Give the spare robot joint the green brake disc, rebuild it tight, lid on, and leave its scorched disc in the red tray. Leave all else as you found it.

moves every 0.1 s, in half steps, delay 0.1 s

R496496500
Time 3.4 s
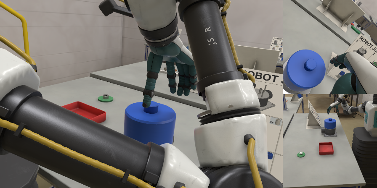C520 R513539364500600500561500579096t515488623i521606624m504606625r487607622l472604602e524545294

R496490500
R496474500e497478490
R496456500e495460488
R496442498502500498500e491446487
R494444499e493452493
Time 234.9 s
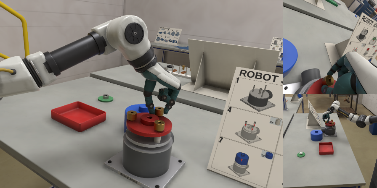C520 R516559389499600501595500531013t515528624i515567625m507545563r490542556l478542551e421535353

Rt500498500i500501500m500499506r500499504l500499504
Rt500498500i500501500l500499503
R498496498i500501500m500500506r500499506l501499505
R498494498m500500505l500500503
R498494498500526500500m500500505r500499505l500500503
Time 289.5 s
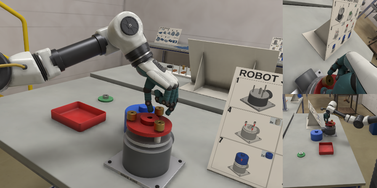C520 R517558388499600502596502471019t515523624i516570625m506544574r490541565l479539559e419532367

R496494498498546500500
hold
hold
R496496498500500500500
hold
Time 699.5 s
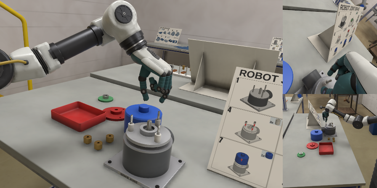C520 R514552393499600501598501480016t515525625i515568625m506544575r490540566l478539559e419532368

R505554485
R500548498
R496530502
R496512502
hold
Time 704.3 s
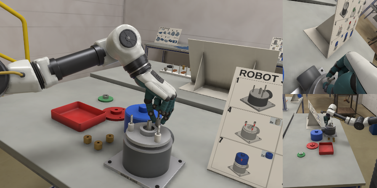C520 R516565388499600501598501478002t515535624i516560625m507544563r490542556l478542551e418536365

R496484498
R496482498
R496482498
R498482498
R498480498
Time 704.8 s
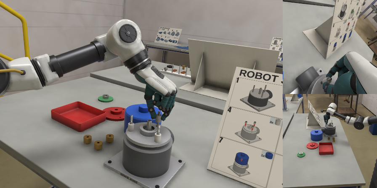C520 R516562388499600501598501478002t515535624i516560625m507544563r490542556l478542551e418535365

R498480500
R496480500
R496480500
R498480500
R498482500
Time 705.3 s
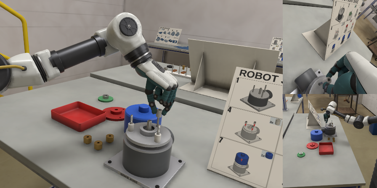C520 R516558388499600501598501478002t515535624i516560625m507544563r490542556l478542551e419534365

R496480500
R496478498
R496478498
R496480498
R496482498
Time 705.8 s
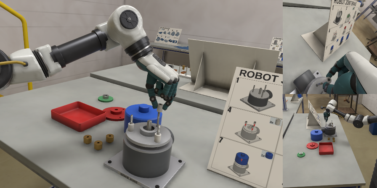C520 R516554388499600501598501478002t515535624i516560625m507544563r490542556l478542551e420532366

R496480500
R496480500
R496480500
hold
hold
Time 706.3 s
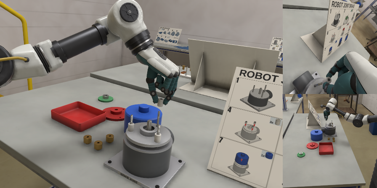C520 R516551388499600501598501478002t515535624i516560625m507544563r490542556l478542551e420530367

hold
R479496506500490498500
R459496516500480498500
R446498524498472500500
R445498528500468500500
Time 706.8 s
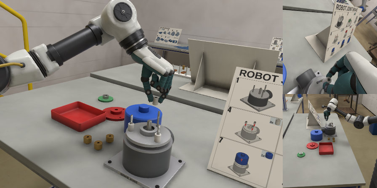C520 R512551390500600500599500487002t515535624i516560625m507544563r490542556l478542551e419534364

R445498530500466500500
R445500528500466500500
R446500526500466502500
R446504524500468502500
R446510526500468500500
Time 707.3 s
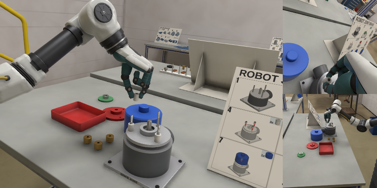C520 R499551397500600500599500515002t515535624i516560625m507544563r490542556l478542551e416543356

R447518528500468500500
R449528531500468500500
R447540532500470502500
R447548530500472502500
R448552525500474500500
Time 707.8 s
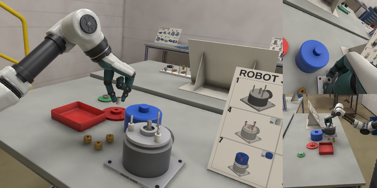C520 R486559404500600499591500541002t515535624i516560625m507544563r490542556l478542551e411550350

R450554525500474500500
R452558525502474500500
R460564522502478500500
R470570517500486502500
R483570510500494502500
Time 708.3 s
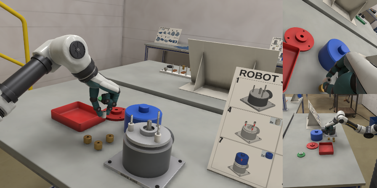C520 R475575411500600500581500559002t515535624i516560625m507544563r490542556l478542551e404559345

R490564503500498500500
R494552501
R496540498
R498520500
hold
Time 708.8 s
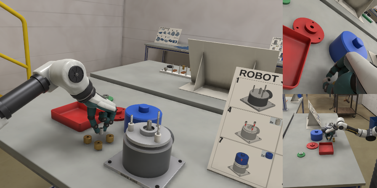C520 R473589411500600500580500560002t515536624i516560625m507544563r490542556l478542551e398564344

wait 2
R496496498
hold
R496498500
R498498502
R498500502
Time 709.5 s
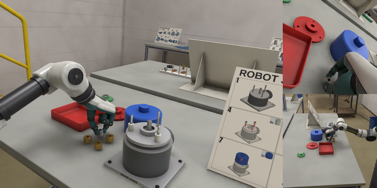C520 R473590411500600500580500560002t515536624i516560625m507544563r490542556l478542551e397564344

R498500500
R496502498
R496502498
R496500500
R496500502
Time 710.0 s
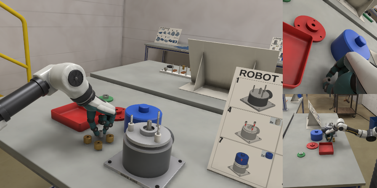C520 R473591411500600500580500560002t515536624i516560625m507544563r490542556l478542551e397565344

R496500502
R496500502
R496500500
R496500500
R498496498
